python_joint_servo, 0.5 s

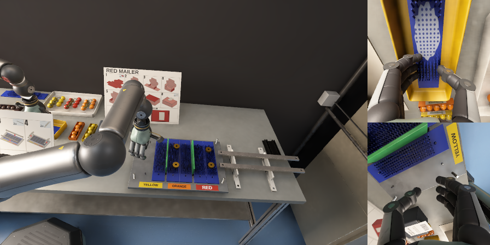R joints 139 63 -140 96 -85 21 -66, 477 -480 96, -3 1 -100, -100 -1 3, 31, tips 0 -25 145, 23 24 147, 0 23 147, -23 24 147. L joints 113 23 -118 111 -65 13 2, 474 95 3, -1 0 -100, 99 10 -1, 38, tips 0 27 144, 23 -22 147, 0 -29 147, -23 -27 147. Torso joints 669. Base. Camera -13 -768 806, 71 18 -68, 34 -93 11
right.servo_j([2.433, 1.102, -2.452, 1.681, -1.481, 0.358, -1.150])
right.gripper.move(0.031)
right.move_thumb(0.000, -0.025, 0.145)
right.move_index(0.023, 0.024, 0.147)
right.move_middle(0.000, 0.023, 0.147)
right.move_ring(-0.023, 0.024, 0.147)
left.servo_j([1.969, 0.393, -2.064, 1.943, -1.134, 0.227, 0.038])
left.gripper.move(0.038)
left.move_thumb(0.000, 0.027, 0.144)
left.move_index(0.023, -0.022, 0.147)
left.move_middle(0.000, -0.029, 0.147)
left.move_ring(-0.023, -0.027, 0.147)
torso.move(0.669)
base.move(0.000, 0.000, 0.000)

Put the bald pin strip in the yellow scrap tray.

right.servo_j([2.433, 1.103, -2.452, 1.682, -1.481, 0.358, -1.150])
right.move_thumb(0.000, -0.026, 0.145)
right.move_index(0.023, 0.023, 0.146)
left.servo_j([1.976, 0.394, -2.056, 1.944, -1.143, 0.238, 0.053])
left.gripper.move(0.040)
left.move_thumb(0.000, 0.028, 0.144)
left.move_index(0.023, -0.023, 0.147)
left.move_middle(0.000, -0.030, 0.147)
left.move_ring(-0.023, -0.028, 0.147)
